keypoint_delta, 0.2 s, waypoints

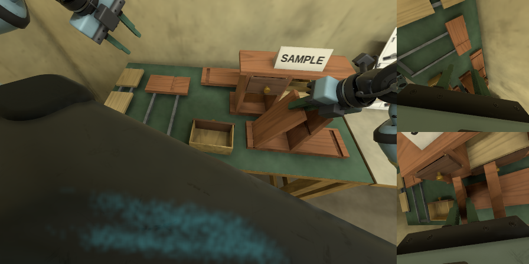R 283 339 297, -27 85 45, 93 35 -11, 16. L -188 228 438, 31 85 42, 59 -52 62, 44. Base. Head 28 58. Camera 535, 0 85 53, 100 0 0

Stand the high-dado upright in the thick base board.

R474492502536515497508500500 L500500500 B500500500 E501500
